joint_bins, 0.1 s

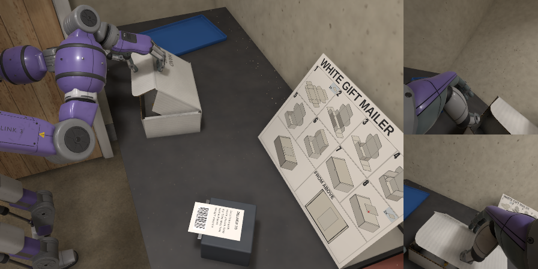R joints 69 1 -54 102 -2 -102 66, 532 73 995, 20 10 -97, 97 -19 18, 54, tips 15 13 125, 21 81 125, 4 81 126, -12 82 122. L joints 8 25 -8 119 -38 -27 129, 509 223 950, 83 -49 -27, -55 -80 -22, 40, tips 15 -19 124, 21 -74 125, 4 -74 125, -12 -72 122. Torso joints 459. Base. Camera 391 -768 1615, 23 64 -74, 94 -35 0

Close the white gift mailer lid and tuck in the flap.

128 128 128 128 128 128 128 138 127 128 127 128 128 128 128 129 127 128 128 128 132 146 123 129 143 126 123 112 128 128 128 128 128 128 128 128 128 128 128 128 128 128 128 128
